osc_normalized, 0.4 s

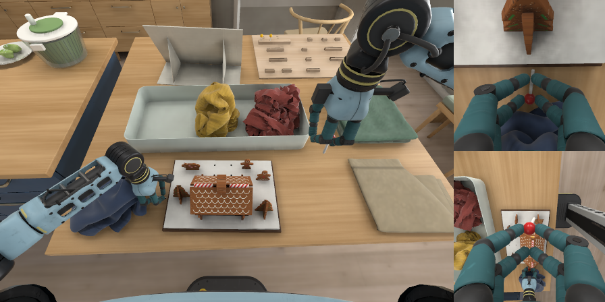R 400 -197 351, 0 0 -100, -100 0 0, 12, tips 19 -14 131, 19 15 131, -19 7 128, -19 -7 129. L 404 231 32, -1 -9 -100, -100 3 0, 0, tips 19 10 129, 19 -7 128, -19 -14 131, -19 15 131. Base. Head 0 55. Camera 126 0 687, 57 0 -82, 0 -100 0

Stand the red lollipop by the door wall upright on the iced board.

[0.000, 0.000, 0.000, 0.000, 0.000, 0.000, 1.00, 0.000, 0.000, 0.000, 0.000, 0.000, 0.000, 0.000, 0.000, 0.000, 0.000, 0.000, 0.000, -0.232, -0.008, 0.052, 0.000, 0.000, 0.092, 0.99, 0.000, 0.000, 0.000, 0.000, 0.000, 0.000, 0.000, 0.000, 0.000, 0.000, 0.000, 0.000, 0.000, 0.000, 0.000, 0.000, 0.000]
